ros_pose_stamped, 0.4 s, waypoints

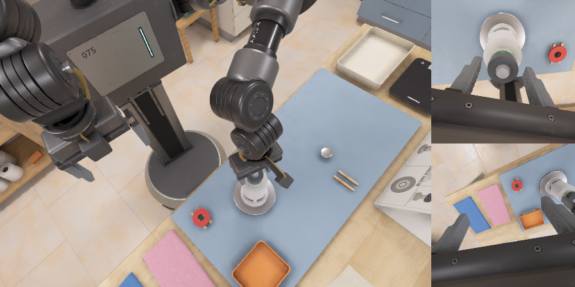R 441 -124 429, 0 0 -100, 0 100 0, 110. L 563 109 215, 0 -1 -100, -18 -98 1, 64. Base. Camera 737 -41 840, -44 17 -88, 57 81 -12
right_pose: {position: {x: 0.4406, y: -0.1237, z: 0.4290}, orientation: {x: 0.000, y: -1.000, z: 0.000, w: 0.000}}
right_gripper: {position: 0.1100}
left_pose: {position: {x: 0.5629, y: 0.1091, z: 0.2145}, orientation: {x: 0.996, y: -0.088, z: 0.003, w: 0.004}}
left_gripper: {position: 0.0639}
base: {forward: 0.0000, left: 0.0000, turn_left: 0.000}

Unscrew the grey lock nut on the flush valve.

right_pose: {position: {x: 0.4404, y: -0.1233, z: 0.4282}, orientation: {x: 0.000, y: -1.000, z: 0.000, w: 0.000}}
left_pose: {position: {x: 0.5628, y: 0.1091, z: 0.2138}, orientation: {x: 0.996, y: -0.088, z: 0.003, w: 0.004}}
left_gripper: {position: 0.0549}
base: {forward: 0.0004, left: 0.0000, turn_left: 0.000}
